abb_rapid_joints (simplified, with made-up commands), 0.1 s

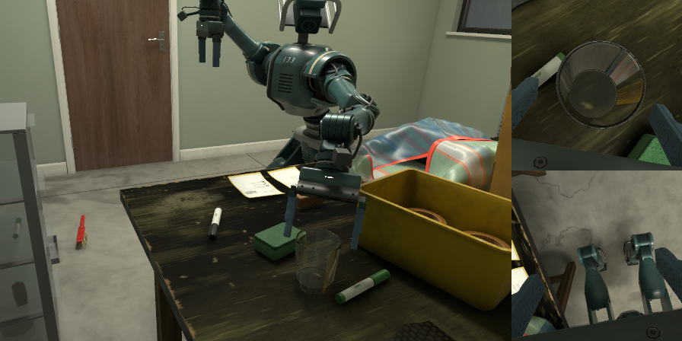R joints 130 3 -98 72 -50 98 -112, 414 41 314, 0 0 -100, 0 -100 0, 110. L joints 66 67 -42 35 58 -63 8, 489 786 85, 39 40 -83, 70 -71 -1, 110. Torso joints 257. Camera 905 1284 450, -45 -82 -36, -88 46 5
T_ROB_R: MoveAbsJ [130.0,3.3,-98.2,71.6,-50.4,97.7,-111.9], v10, fine, tool0;
T_ROB_R: g_MoveTo 110.0;
T_ROB_L: MoveAbsJ [66.5,66.6,-42.1,34.9,58.2,-63.3,8.1], v10, fine, tool0;
T_ROB_L: g_MoveTo 110.0;
Set_torso [256.8];

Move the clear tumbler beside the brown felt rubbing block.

T_ROB_L: MoveAbsJ [65.3,64.8,-41.9,32.1,56.1,-55.2,10.6], v150, fine, tool0;
